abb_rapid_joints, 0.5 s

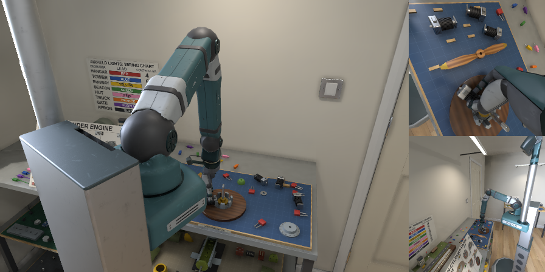R joints -21 62 111 5 -27, 410 134 48, -36 -44 -82, 55 61 -57, 11, tips 15 28 124, 15 63 125, 6 45 62. Torso joints 839. Base. Camera -278 -458 794, 66 59 -47, 66 -75 -1
MoveAbsJ [-21.2,61.5,110.7,5.2,-27.3], vmax, fine, tool0;
g_MoveTo 10.6;
Set_thumb [15.0,28.4,124.2];
Set_index [15.4,62.9,124.9];
Set_middle [6.4,45.1,62.2];
Set_torso [838.5];
Set_base [0.0,0.0,0.0];

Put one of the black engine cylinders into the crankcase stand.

g_MoveTo 20.4;
Set_thumb [14.9,21.8,124.5];
Set_index [15.3,70.8,125.2];
Set_middle [6.4,43.1,69.8];
